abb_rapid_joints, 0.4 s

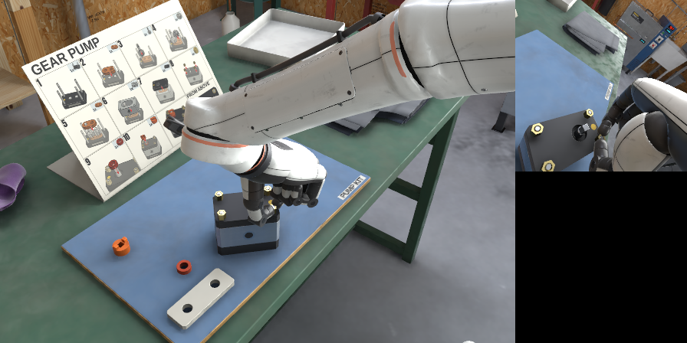R joints -2 12 114 -63 79 98, 531 -121 98, 0 -1 -100, -13 -99 0, 0, tips 22 52 154, 26 80 157, 9 64 89, -14 60 80, -31 59 73. Torso joints 505. Base. Camera 199 396 708, 44 -62 -64, -82 -58 0
MoveAbsJ [-1.8,12.4,114.2,-62.9,78.7,98.5], vmax, fine, tool0;
g_MoveTo 0.0;
Set_thumb [22.5,51.6,154.2];
Set_index [25.8,79.8,157.2];
Set_middle [9.1,63.6,89.1];
Set_ring [-14.5,59.9,80.2];
Set_little [-31.0,59.3,72.7];
Set_torso [505.0];
Set_base [0.0,0.0,0.0];

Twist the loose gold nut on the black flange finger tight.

MoveAbsJ [-1.7,15.6,110.3,-62.0,85.2,101.3], vmax, fine, tool0;
Set_thumb [26.5,68.5,146.0];
Set_index [29.8,61.3,145.9];
Set_middle [9.1,63.5,89.1];
Set_ring [-14.8,60.1,80.4];
Set_little [-30.3,58.8,73.1];
Set_base [-0.1,0.0,0.0];
